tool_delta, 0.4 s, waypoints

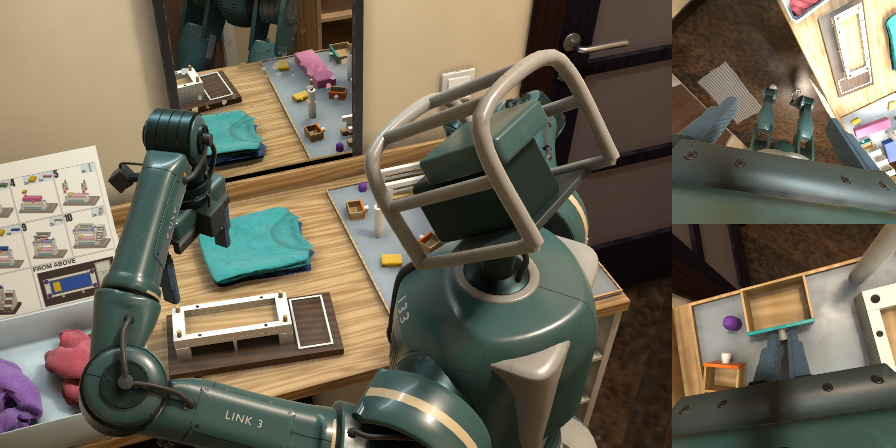R 355 1178 1509, 50 85 16, 30 0 -95, 10. L -196 771 814, 0 100 0, 45 0 89, 110. Base. Camera 1205, -1 65 76, 100 1 0

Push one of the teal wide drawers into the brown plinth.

R521501466500500500490 L500500500 B500500500
